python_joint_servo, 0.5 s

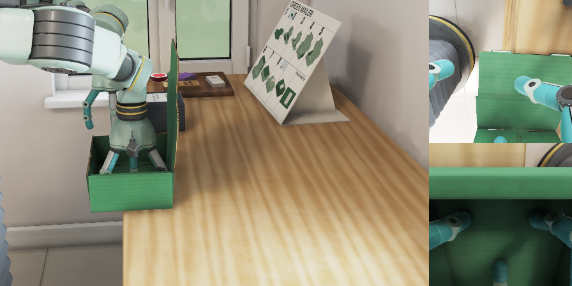R joints 90 17 -114 91 112 -78 -54, 498 -60 797, -1 1 -100, -86 51 1, 74, tips 0 -45 146, 39 22 146, -39 22 147. L joints 71 47 -81 110 -137 107 61, 457 221 835, 1 -4 -100, 84 54 -2, 97, tips 0 26 146, 55 -32 147, -68 -40 145. Torso joints 337. Base. Camera 495 -1341 1355, 12 93 -34, 99 -13 0
right.servo_j([1.563, 0.298, -1.983, 1.580, 1.950, -1.358, -0.936])
right.gripper.move(0.074)
right.move_thumb(0.000, -0.045, 0.146)
right.move_index(0.039, 0.022, 0.146)
right.move_middle(-0.039, 0.022, 0.147)
left.servo_j([1.243, 0.815, -1.408, 1.922, -2.389, 1.865, 1.064])
left.gripper.move(0.097)
left.move_thumb(0.000, 0.026, 0.146)
left.move_index(0.055, -0.032, 0.147)
left.move_middle(-0.068, -0.040, 0.145)
torso.move(0.337)
base.move(0.000, 0.000, 0.000)

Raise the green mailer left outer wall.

right.servo_j([1.544, 0.292, -1.991, 1.569, 1.924, -1.346, -0.935])
right.gripper.move(0.073)
right.move_thumb(0.000, -0.046, 0.147)
right.move_index(0.032, 0.020, 0.147)
right.move_middle(-0.044, 0.026, 0.148)
left.servo_j([0.955, 1.013, -1.176, 2.097, -2.219, 1.571, 1.244])
left.move_thumb(0.000, 0.027, 0.147)
